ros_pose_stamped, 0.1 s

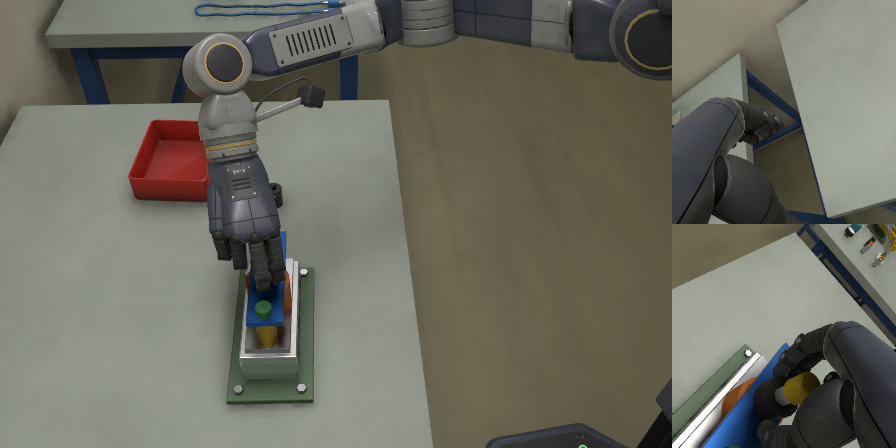R 534 -189 148, 0 1 -100, -8 100 1, 39, tips 15 19 124, 23 73 125, 6 73 125, -10 40 66, -21 39 60. L 413 302 276, 0 0 -100, -100 0 0, 96, tips 15 12 123, 21 -106 124, 4 -106 125, -13 -107 122, -28 -104 102. Base. Camera 540 358 760, -12 -69 -71, -98 18 -1
right_pose: {position: {x: 0.5345, y: -0.1888, z: 0.1476}, orientation: {x: 0.040, y: -0.999, z: -0.004, w: 0.000}}
right_gripper: {position: 0.0390}
right_thumb: {thumb_x: 0.0152, thumb_y: 0.0194, thumb_z: 0.1243}
right_index: {index_x: 0.0233, index_y: 0.0733, index_z: 0.1249}
right_middle: {middle_x: 0.0063, middle_y: 0.0735, middle_z: 0.1252}
right_ring: {ring_x: -0.0099, ring_y: 0.0403, ring_z: 0.0663}
right_little: {little_x: -0.0214, little_y: 0.0386, little_z: 0.0600}
left_pose: {position: {x: 0.4133, y: 0.3016, z: 0.2762}, orientation: {x: -0.707, y: 0.707, z: 0.000, w: 0.000}}
left_gripper: {position: 0.0960}
left_thumb: {thumb_x: 0.0150, thumb_y: 0.0120, thumb_z: 0.1231}
left_index: {index_x: 0.0211, index_y: -0.1057, index_z: 0.1242}
left_middle: {middle_x: 0.0040, middle_y: -0.1062, middle_z: 0.1253}
left_ring: {ring_x: -0.0125, ring_y: -0.1069, ring_z: 0.1215}
left_little: {little_x: -0.0282, little_y: -0.1044, little_z: 0.1022}
base: {forward: 0.0000, left: 0.0000, turn_left: 0.000}

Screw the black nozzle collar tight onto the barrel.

right_pose: {position: {x: 0.5352, y: -0.1877, z: 0.1479}, orientation: {x: 0.285, y: -0.959, z: 0.001, w: -0.002}}
right_gripper: {position: 0.0298}
right_thumb: {thumb_x: 0.0152, thumb_y: 0.0244, thumb_z: 0.1243}
right_index: {index_x: 0.0233, index_y: 0.0693, index_z: 0.1249}
right_middle: {middle_x: 0.0063, middle_y: 0.0685, middle_z: 0.1252}
right_little: {little_x: -0.0212, little_y: 0.0386, little_z: 0.0601}
left_pose: {position: {x: 0.4132, y: 0.3019, z: 0.2762}, orientation: {x: -0.707, y: 0.707, z: -0.001, w: 0.000}}
base: {forward: 0.0002, left: 0.0000, turn_left: 0.000}
